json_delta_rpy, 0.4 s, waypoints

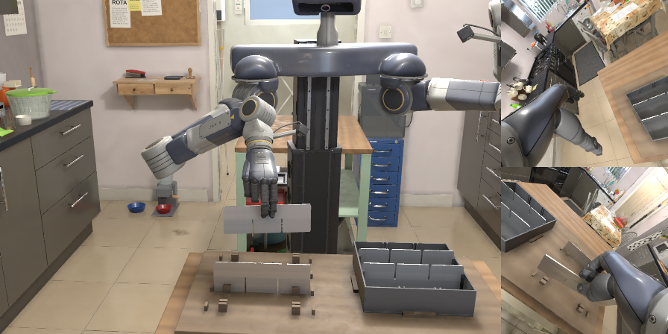R 441 -212 134, 8 -1 -100, 100 -3 8, 0, tips 15 39 124, 24 52 125, 6 52 125, -10 42 56, -22 42 51. L 581 259 349, 0 0 -100, -100 0 0, 96, tips 15 12 123, 21 -106 124, 4 -106 125, -13 -107 122, -28 -104 102. Camera 1533 -331 574, -95 7 -29, 8 100 -1

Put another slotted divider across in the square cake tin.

{"right": {"position": {"x": 23.7, "y": 50.0, "z": 27.8}, "rotation": {"roll": -0.3, "pitch": -0.3, "yaw": 17.8}, "thumb": {"thumb_x": 0.8, "thumb_y": 10.4, "thumb_z": -4.1}, "index": {"index_x": -1.3, "index_y": -5.0, "index_z": -2.0}, "middle": {"middle_x": 0.4, "middle_y": -5.1, "middle_z": -2.5}, "ring": {"ring_x": -0.5, "ring_y": -0.5, "ring_z": 0.6}, "little": {"little_x": 0.7, "little_y": -0.8, "little_z": 0.7}}, "left": {"position": {"x": -0.1, "y": -0.2, "z": 0.3}}}
